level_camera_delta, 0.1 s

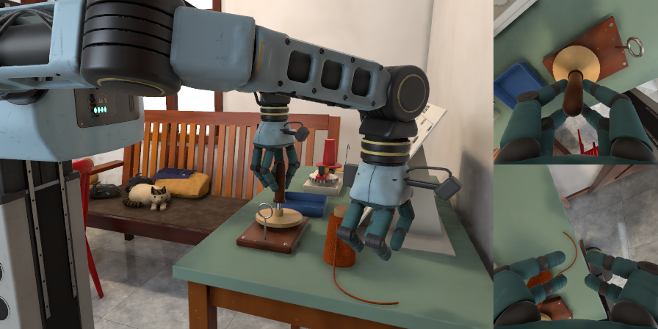R 178 229 455, 0 100 0, -66 0 -75, 23, tips 19 -20 109, 19 20 109, -19 19 109, -19 -20 109. L 58 202 745, 0 100 0, -78 0 -62, 14, tips 19 14 130, 19 -17 131, -19 -4 131, -19 6 131. Base. Camera 304, 0 21 98, 100 0 0

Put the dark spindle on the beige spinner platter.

R500500500500500500501t500500500i500500500m500500500r500500500 L500508500500500500486t500485493i500525488m500526484r500475484 B500500500
